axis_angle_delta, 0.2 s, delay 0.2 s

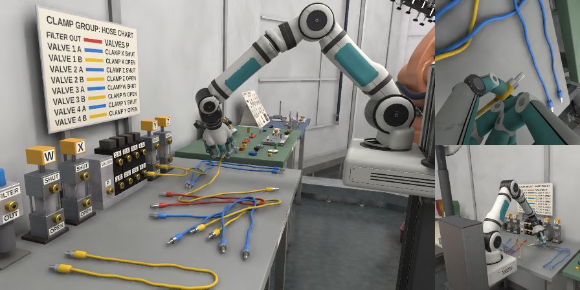R 603 24 84, -2 -51 -86, -96 -23 16, 14, tips 0 -15 144, -20 7 93, 12 16 146, -4 9 149, 12 4 124. Base. Camera 123 1132 393, 40 -89 -22, -91 -42 1

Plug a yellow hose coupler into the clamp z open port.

position: 3.1 2.7 0.5; rotation: 0.00 -0.01 1.00 12.6; gripper: 0.0; thumb: 0.0 0.8 -0.4; index: 0.0 0.0 0.1; middle: 0.0 0.0 0.0; ring: 0.6 -1.4 -0.8; little: 0.0 0.0 0.0
base: 0.0 0.0 0.0
